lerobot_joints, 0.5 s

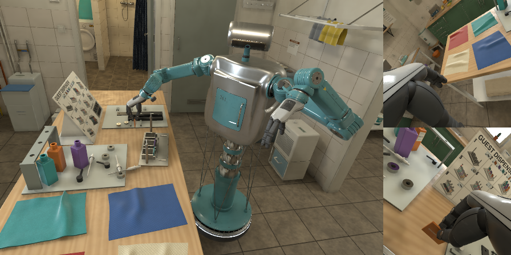R joints 55 56 -52 113 35 -97 80, 501 -342 119, -1 0 -100, 79 -62 -1, 0, tips 15 39 124, 20 52 126, 4 52 125. L joints 56 76 -12 120 80 -99 33, 410 393 332, 0 0 -100, -100 0 0, 96, tips 15 12 123, 21 -106 124, 4 -106 125. Torso joints 357. Base. Camera 1119 664 740, -64 -59 -49, -71 70 8
{"right_j1.pos": 55.2, "right_j2.pos": 55.9, "right_j3.pos": -52.0, "right_j4.pos": 113.4, "right_j5.pos": 34.7, "right_j6.pos": -96.8, "right_j7.pos": 80.5, "right_grip.pos": 0, "right_thumb_x.pos": 14.6, "right_thumb_y.pos": 38.6, "right_thumb_z.pos": 124.2, "right_index_x.pos": 19.5, "right_index_y.pos": 52.1, "right_index_z.pos": 125.9, "right_middle_x.pos": 3.9, "right_middle_y.pos": 52.5, "right_middle_z.pos": 125.5, "left_j1.pos": 55.8, "left_j2.pos": 76.5, "left_j3.pos": -12.1, "left_j4.pos": 120.4, "left_j5.pos": 79.5, "left_j6.pos": -98.5, "left_j7.pos": 32.7, "left_grip.pos": 100, "left_thumb_x.pos": 15.1, "left_thumb_y.pos": 12.0, "left_thumb_z.pos": 123.1, "left_index_x.pos": 21.2, "left_index_y.pos": -105.6, "left_index_z.pos": 124.2, "left_middle_x.pos": 4.0, "left_middle_y.pos": -106.2, "left_middle_z.pos": 125.3, "t1.pos": 357.3, "forward.pos": 0.0, "left.pos": 0.0, "turn_left.pos": 0.0}

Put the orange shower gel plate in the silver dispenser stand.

{"right_j1.pos": 55.4, "right_j2.pos": 44.3, "right_j3.pos": -57.6, "right_j4.pos": 122.8, "right_j5.pos": 28.9, "right_j6.pos": -112.3, "right_j7.pos": 92.7, "right_grip.pos": 0, "right_thumb_x.pos": 17.2, "right_thumb_y.pos": 57.0, "right_thumb_z.pos": 117.1, "right_index_x.pos": 19.5, "right_index_y.pos": 38.3, "right_index_z.pos": 120.1, "right_middle_x.pos": 4.4, "right_middle_y.pos": 46.5, "right_middle_z.pos": 122.7, "left_j1.pos": 55.5, "left_j2.pos": 76.6, "left_j3.pos": -11.9, "left_j4.pos": 120.5, "left_j5.pos": 79.6, "left_j6.pos": -98.3, "left_j7.pos": 32.7, "left_grip.pos": 100, "left_thumb_x.pos": 15.1, "left_thumb_y.pos": 12.0, "left_thumb_z.pos": 123.1, "left_index_x.pos": 21.2, "left_index_y.pos": -105.6, "left_index_z.pos": 124.2, "left_middle_x.pos": 4.0, "left_middle_y.pos": -106.2, "left_middle_z.pos": 125.3, "t1.pos": 357.9, "forward.pos": 0.1, "left.pos": -0.3, "turn_left.pos": 0.0}
